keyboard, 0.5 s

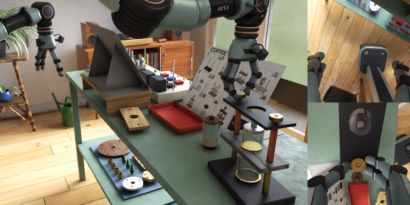R 235 276 812, -1 100 0, -92 -1 -40, 26, tips 0 -24 145, 12 20 147, -12 16 147. L -430 332 1255, 0 100 0, 77 0 -63, 126, tips 0 75 145, 12 -74 147, -12 -74 147. Base. Camera 525, 0 36 93, 100 0 0

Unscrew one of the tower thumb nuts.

R> d1 f1 z17 thumb 0 -4 1 index 0 7 0 middle 0 11 1
